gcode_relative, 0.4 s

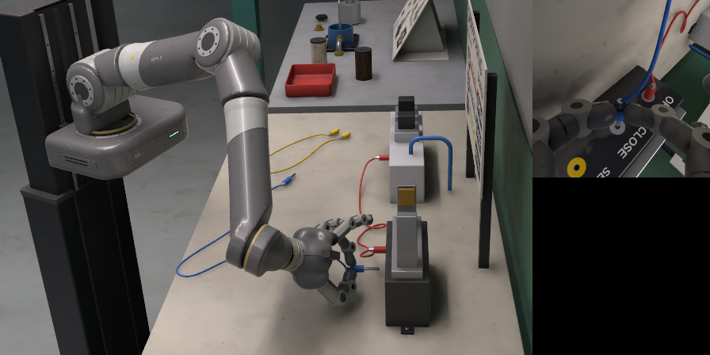R 689 -26 58, 23 80 -55, -30 60 74, 6, tips 0 -17 159, 30 92 177, 0 12 161, -30 92 177. Base. Camera 1384 -1234 962, -53 72 -45, 83 55 -8

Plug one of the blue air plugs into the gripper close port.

G91 G1 X8.9 Y4.2 Z-0.3 A-0.3 B1.2 C0.8 S0.0
M100 (index) 0.0 2.0 -1.0
M100 (ring) 0.0 2.1 -1.0
